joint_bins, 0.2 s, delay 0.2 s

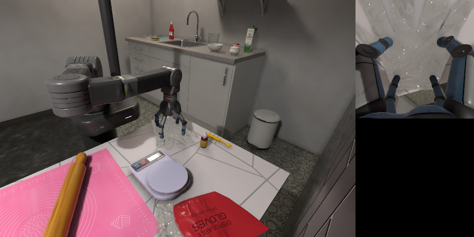R joints 32 86 89 130 93 -86 80, 304 224 14, 0 0 -100, -96 -29 0, 122, tips 0 -69 147, 70 0 146, 0 69 146, -68 0 147. Camera 830 -249 482, -61 61 -51, 69 72 2

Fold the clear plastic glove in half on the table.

127 127 128 127 128 128 149 207 128 128 128 128 128 128 128 128 128 128 128 128
